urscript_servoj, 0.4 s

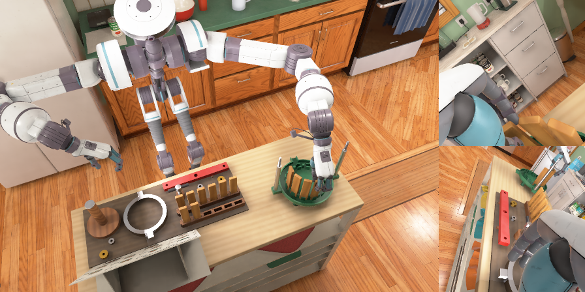R joints 69 92 -33 128 117 -64 -36, 490 -336 204, 0 0 -100, 35 94 0, 60, tips 21 18 153, 30 98 155, 6 98 154. L joints 110 60 -75 86 74 -60 17, 874 418 164, 4 1 -100, -98 17 -3, 19, tips 21 -38 153, 29 -79 155, 6 -77 155. Torso joints 420. Base. Camera 1389 -124 1252, -60 18 -78, 36 93 -6
servoj([1.2121, 1.6122, -0.5691, 2.2420, 2.0471, -1.1215, -0.6239]) # right
rq_move(127) # right
set_thumb([0.021, 0.018, 0.153]) # right
set_index([0.030, 0.098, 0.155]) # right
set_middle([0.006, 0.098, 0.154]) # right
servoj([1.9230, 1.0484, -1.3113, 1.4959, 1.2894, -1.0427, 0.2969]) # left
rq_move(214) # left
set_thumb([0.021, -0.038, 0.153]) # left
set_index([0.029, -0.079, 0.155]) # left
set_middle([0.006, -0.077, 0.155]) # left
set_torso([0.420])
set_base([0.000, 0.000, 0.0000])

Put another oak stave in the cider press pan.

set_thumb([0.022, 0.018, 0.153]) # right
set_middle([0.006, 0.099, 0.154]) # right
servoj([1.9295, 1.0456, -1.3075, 1.4936, 1.2917, -1.0520, 0.2953]) # left
rq_move(200) # left
set_thumb([0.021, -0.035, 0.153]) # left
set_index([0.029, -0.082, 0.155]) # left
set_middle([0.006, -0.081, 0.155]) # left
